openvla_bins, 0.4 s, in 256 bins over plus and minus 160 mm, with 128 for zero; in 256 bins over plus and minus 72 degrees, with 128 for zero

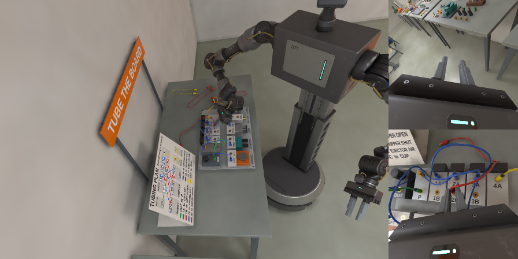R 133 -25 1444, -49 64 59, -19 -74 64, 12. L 611 329 892, -40 91 -5, -36 -10 93, 28. Base. Camera 2083, -18 -61 -77

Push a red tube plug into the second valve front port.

130 135 136 129 128 128 0 128 128 128 128 128 128 66 128 128 128
